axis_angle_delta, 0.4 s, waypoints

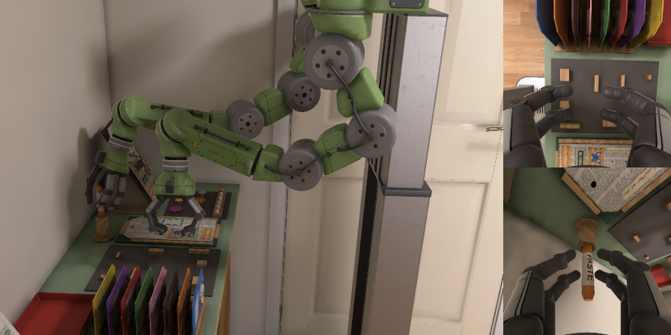R 650 19 102, 30 30 -91, -70 71 0, 31, tips 18 -24 147, 18 23 147, -18 19 146, -18 -19 146. L 425 186 104, 0 31 -95, 100 0 0, 37, tips 18 27 130, 18 -26 131, -18 -26 131, -18 26 131. Base. Camera 214 1317 727, 3 -93 -37, -100 -4 2

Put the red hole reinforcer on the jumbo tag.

right position: -3.1 -3.0 1.1; rotation: 0.36 0.89 0.28 0.1; gripper: 6.4; thumb: 0.0 -1.9 0.0; index: 0.0 1.9 -0.1; middle: 0.0 2.2 0.1; ring: 0.0 -2.2 0.1
left position: 0.0 0.0 0.0; rotation: 0.94 -0.34 -0.03 0.1; gripper: 3.7; thumb: 0.0 -0.1 0.0; index: 0.0 0.0 0.0; middle: 0.0 -0.1 0.0; ring: 0.0 0.1 0.0
base: 0.0 0.0 0.0
